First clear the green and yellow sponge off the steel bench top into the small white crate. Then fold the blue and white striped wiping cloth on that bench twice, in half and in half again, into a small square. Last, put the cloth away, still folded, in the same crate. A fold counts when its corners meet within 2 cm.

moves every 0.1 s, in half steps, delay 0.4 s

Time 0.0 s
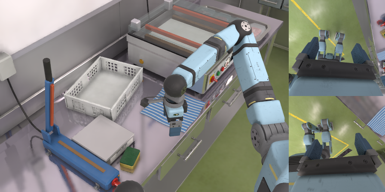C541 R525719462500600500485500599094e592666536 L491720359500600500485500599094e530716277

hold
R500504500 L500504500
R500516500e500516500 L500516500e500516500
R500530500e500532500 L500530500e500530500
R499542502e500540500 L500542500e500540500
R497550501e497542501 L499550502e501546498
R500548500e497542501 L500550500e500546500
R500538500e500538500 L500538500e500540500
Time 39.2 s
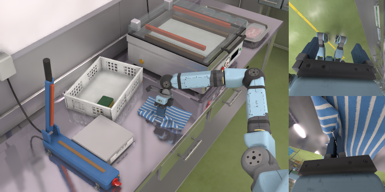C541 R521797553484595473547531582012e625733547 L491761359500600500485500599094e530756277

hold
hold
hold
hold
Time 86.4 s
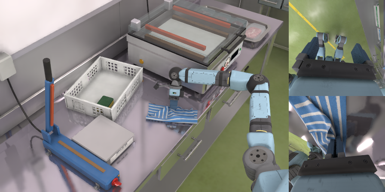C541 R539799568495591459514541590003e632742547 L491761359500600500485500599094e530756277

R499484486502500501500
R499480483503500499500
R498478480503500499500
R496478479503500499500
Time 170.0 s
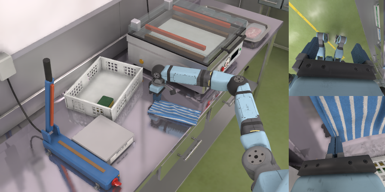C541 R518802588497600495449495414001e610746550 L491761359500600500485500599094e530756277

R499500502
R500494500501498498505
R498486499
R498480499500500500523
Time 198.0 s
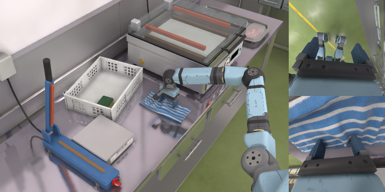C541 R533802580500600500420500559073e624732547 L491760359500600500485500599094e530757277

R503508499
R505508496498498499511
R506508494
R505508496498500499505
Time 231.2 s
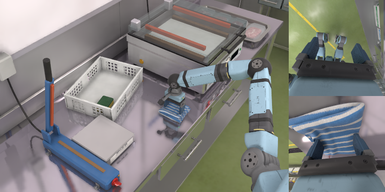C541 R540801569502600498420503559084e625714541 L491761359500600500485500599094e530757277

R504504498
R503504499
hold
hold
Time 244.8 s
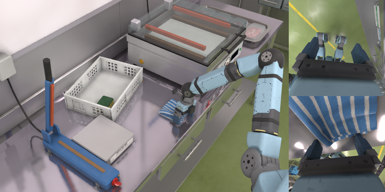C541 R550801550492599493574510567094e628693527 L491761359500600500485500599094e530757278

R507504504
R504506505498500499496
R504506505501500498500
hold
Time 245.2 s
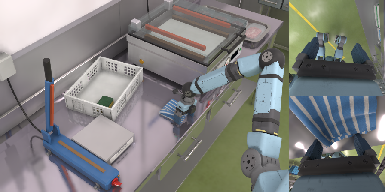C541 R551801550492599493574511566082e629693527 L491761359500600500485500599094e530757278

hold
hold
hold
R500504500497500501504
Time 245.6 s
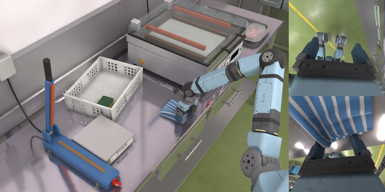C541 R552801551493600494575510566078e630693527 L491761359500600500485500599094e530757278

R496502500495500504500
R494502499493500508507
R497502498490500508500
R498502499490500508500
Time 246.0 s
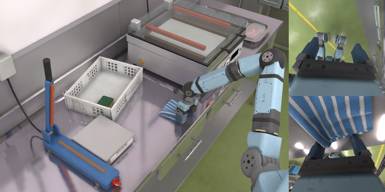C541 R552801551493600493574510566078e630693527 L491761359500600500485500599094e530757278

R498502499490500508500
R500506500491500507495
R502508501496500502500
R502510501501500498492
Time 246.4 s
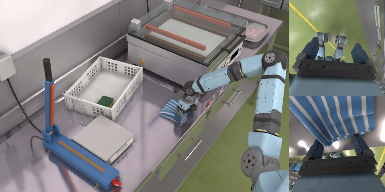C541 R552800551488599489574516565085e632695528 L491760359500600500485500599094e530757278

R502510501503500495500
R502508501504500493497
R502508501505500491500
R502508501506500490497
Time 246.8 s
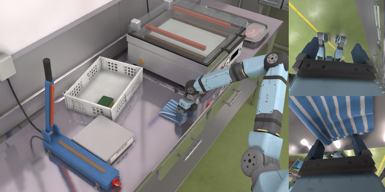C541 R552800551485598487574519565076e635697529 L491760359500600500485500599094e530757277

R502506501508500491500
R502506501508498491500
R502504501505500491500
R500504500503500495500
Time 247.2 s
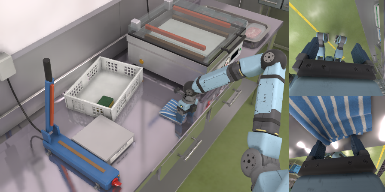C541 R552801552492599492575511566070e631695528 L491761359500600500485500599094e530757278

hold
R500502500
hold
hold
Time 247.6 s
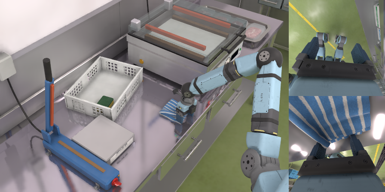C541 R553802552498600498575503566070e626692527 L491761359500600500485500599094e530757278

hold
R500504500501500498500
hold
R500504500501500498500
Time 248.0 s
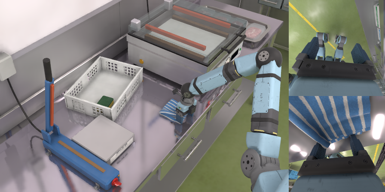C541 R553802552498600498575503566070e625691527 L491760359500600500485500599094e530757278

R502506501
hold
hold
hold
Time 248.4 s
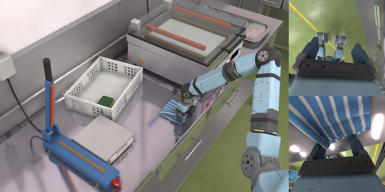C541 R553802552499600499575501566070e625691527 L491761359500600500485500599094e530757278

R502506501500500500506
R502506504
R504506505498500499510
R504506505
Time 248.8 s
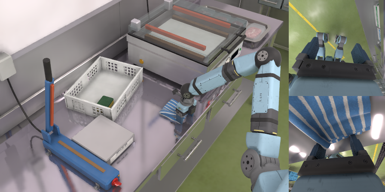C541 R553802552500600499575501566070e624691526 L491761359500600500485500599094e530757278

R505506503500500500505
R503506502
R503506502
hold
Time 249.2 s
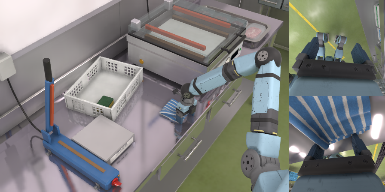C541 R553802553500600499575500566079e624691526 L491761359500600500485500599094e530757278

hold
hold
hold
R499508502501500498500
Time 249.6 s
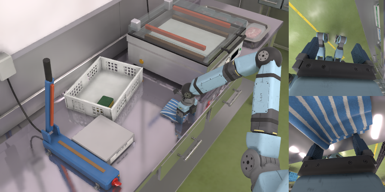C541 R554802553500600500575500566084e625691526 L491761359500600500485500599094e530757278

R499508502502500497500
hold
hold
hold
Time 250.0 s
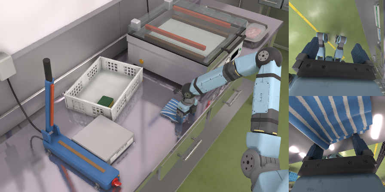C541 R554802553500600500575500566084e625691526 L491760359500600500485500599094e530757278

hold
hold
R502506501501500498504
R502508504
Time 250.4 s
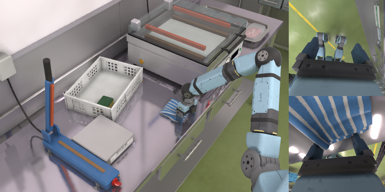C541 R554802553501600500575499566084e624690526 L491760359500600500485500599094e530757278

R502508504501500498506
R503508502
hold
R502506501
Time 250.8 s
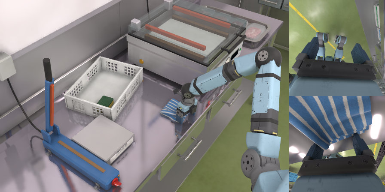C541 R554802553501600500575499566084e624690526 L491761359500600500485500599094e530757278

hold
hold
R502500501
R502490501
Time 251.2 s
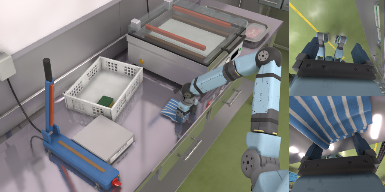C541 R554802553500600500575499566090e625691526 L491761359500600500485500599094e530757278

R499478502
R499468502
R501464505500500500500
R507466509
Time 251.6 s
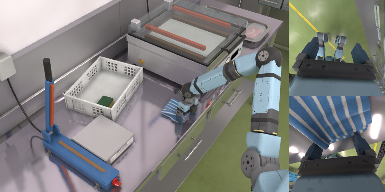C541 R555802554501600500575499566090e625690526 L491761359500600500485500599094e530757278

R509474512500496500500
R511482516500492500503
R514490523500486500500
R517494526499482502500
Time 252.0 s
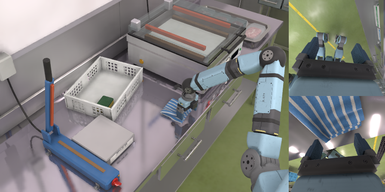C541 R555795555501600501575499566090e628688524 L491760359500600500485500599094e530757278

R513496524497484501500
R510500518498488499500
R506502510
hold
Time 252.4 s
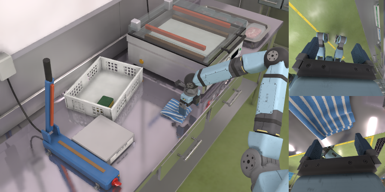C541 R558791559501600501569499572093e632689523 L491761359500600500485500599094e530757278

hold
hold
R496500495500502500492
R490504489500506500475
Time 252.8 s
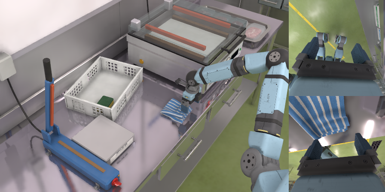C541 R560791562501600500564500577093e635691524 L491761359500600500485500599094e530757278

R488508486499510502500
R488510486499514502476
R488512488499516502500e482492499
R492514490499514502493
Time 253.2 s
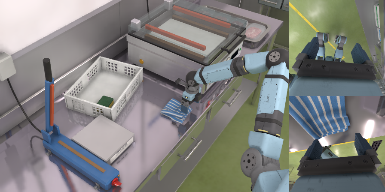C541 R559791561501600500565500576086e635691524 L491760359500600500485500599094e530757278

R498516496499510502500
R502518501500504500496
R503522502500502500500
R503522502
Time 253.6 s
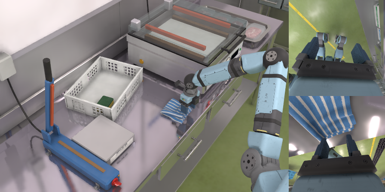C541 R556793558500600499572501569044e632690524 L491760359500600500485500599094e530757278

R502520501
R502520501
R500518500
R500512500
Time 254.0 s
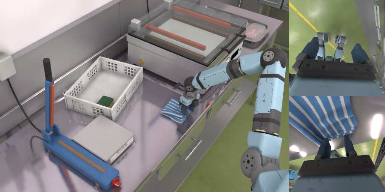C541 R557798558499600499575501566040e630691525 L491761359500600500485500599094e530757278

R500506500
hold
hold
hold
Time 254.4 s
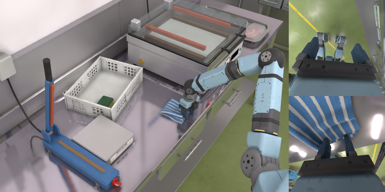C541 R557802559499600499575502566040e628692527 L491761359500600500485500599094e530757278

R500504500
hold
hold
hold
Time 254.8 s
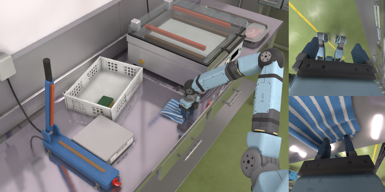C541 R557802559499600499575501566040e628693527 L491761359500600500485500599094e530757278

R500506500
hold
hold
R500504500
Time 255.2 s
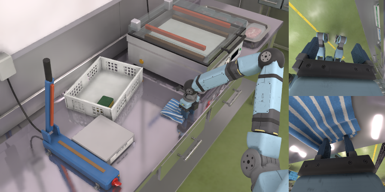C541 R557802559499600499575501566040e628693527 L491761359500600500485500599094e530757278

hold
hold
hold
R500506500497500501500
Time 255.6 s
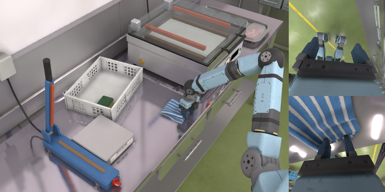C541 R557802559499600499575501566040e628693527 L491761359500600500485500599094e530757278

R498506499496500502505
R497506498
R495506497500500500507
R495506497
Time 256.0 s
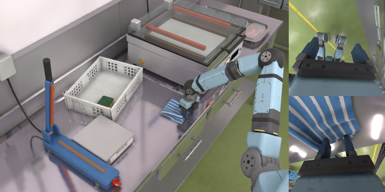C541 R557802558499600499575502566040e628693527 L491761359500600500485500599094e530757278

hold
hold
hold
hold
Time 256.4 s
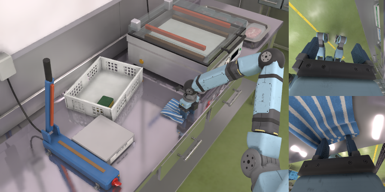C541 R556802558498600499575502566049e629693527 L491761359500600500485500599094e530757278

R499498497
R499490497497498501497
R499482502497494501500
R498478503497490501494
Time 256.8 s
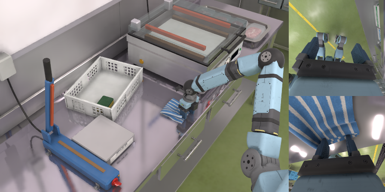C541 R556802558498600499575502566049e628693527 L491760359500600500485500599094e530757278

R496482507499484502500
R494488510499478502494
R492496514497474501500
R491506515497474501497
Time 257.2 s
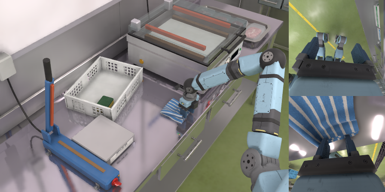C541 R556799558498600497573503568043e630693527 L491761359500600500485500599094e530757278

R493516512500480500500
R496522507500488500500
R499520502
R500516500
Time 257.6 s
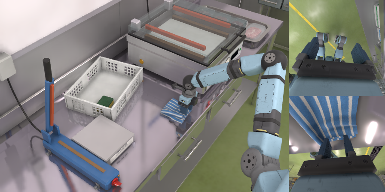C541 R554797560498600495560505580034e633696528 L491760359500600500485500599094e530757278

R500510500
hold
hold
hold
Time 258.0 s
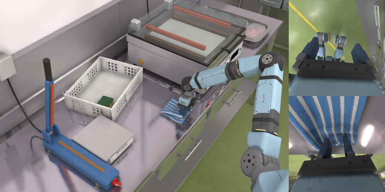C541 R554801562498600495553506584034e632700531 L491761359500600500485500599094e530757278

hold
hold
hold
hold
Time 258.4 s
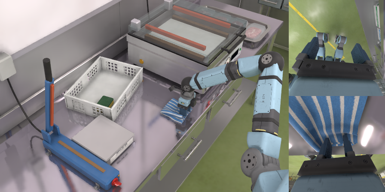C541 R554801562498600495553505584034e631700532 L491761359500600500485500599094e530757278

hold
R500506500
hold
hold
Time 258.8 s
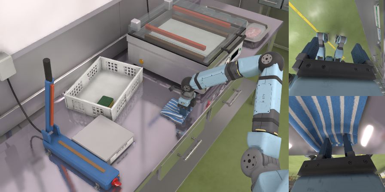C541 R554801562498600495553505584034e631700532 L491761359500600500485500599094e530757278

R498506499499500502507
R498506496
R496506495499498502514
R496506495
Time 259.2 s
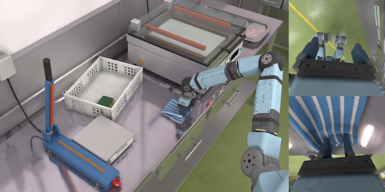C541 R554801562498600495553505584034e631700532 L491761359500600500485500599094e530757278

R495506492497500501508
R493506491
R495506492500500500507
R495506492
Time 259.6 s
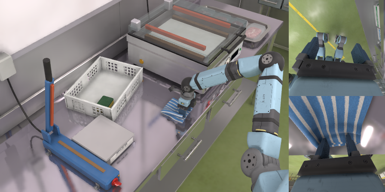C541 R553801561497600496553505585048e631700531 L491761359500600500485500599094e530757278

R495506492498500499506
R495506492
R495506492500502500506
R495506492
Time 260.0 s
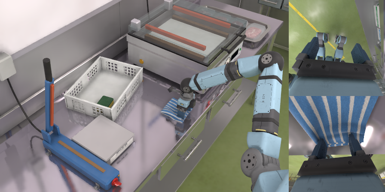C541 R552801560497600496553505585063e631699531 L491761359500600500485500599094e530757278

R497506493500500500504
R497506493
R496506495500500500500
R498508496501500498500
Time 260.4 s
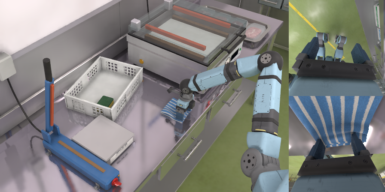C541 R551801558498600497553504585076e630699531 L491760359500600500485500599094e530757278

R499508497502500497500
R501506498502500497500
R500506500
hold
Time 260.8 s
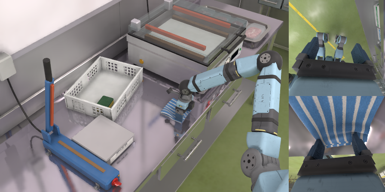C541 R551802557499600499553502585080e629698531 L491760359500600500485500599094e530757278

hold
R500506500500500500500
hold
hold
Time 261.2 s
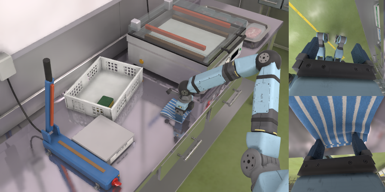C541 R551802557500600500553500585079e627697531 L491760359500600500485500599094e530757278

R503506499
R507504497
R515504495500502500500
R522504494
